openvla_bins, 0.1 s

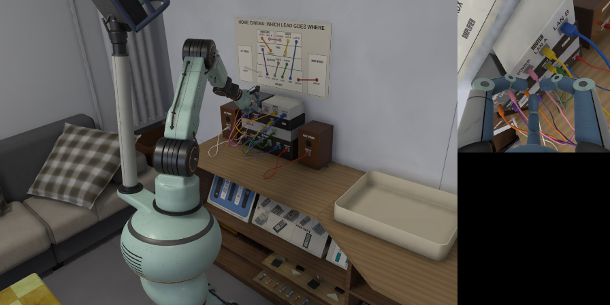R 141 -212 1846, 67 31 67, -27 95 -17, 22, tips 0 -19 133, 16 9 133, -16 9 133. Base. Camera 923, -7 -89 -45

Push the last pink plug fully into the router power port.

128 129 129 128 128 128 40 128 128 128 128 128 128 128 128 128 128 128 128
